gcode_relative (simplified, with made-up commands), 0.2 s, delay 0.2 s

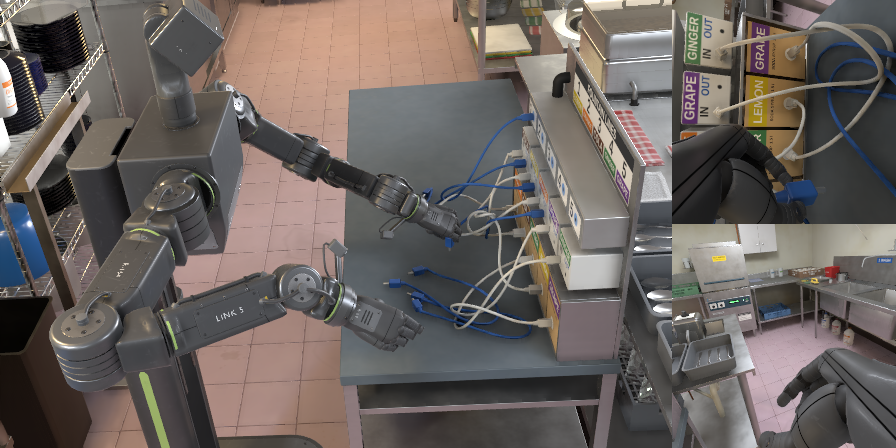R 446 -364 360, 45 54 -71, 77 -64 0, 15, tips 12 20 105, 13 59 106, 5 36 62, -8 33 55, -18 32 50. L 555 184 135, 29 53 -80, -88 48 0, 7, tips 13 -25 104, 13 -53 105, 5 -36 63, -8 -34 55, -18 -33 50. Base. Camera 439 -1301 1178, -8 83 -55, 100 3 -9

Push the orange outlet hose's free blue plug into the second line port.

T1 G91 G1 X0.0 Y0.0 Z0.0 A0.0 B0.0 C0.0 S14.9
T2 G91 G1 X0.0 Y0.0 Z0.0 A0.0 B0.0 C0.0 S0.0
T2 M100 (thumb) 2.0 -12.3 -4.7
T2 M100 (index) 2.8 11.1 -5.6
T2 M100 (middle) 0.8 0.1 -1.7
T2 M100 (ring) 0.0 0.3 -1.9
T2 M100 (little) -0.1 0.0 -1.9
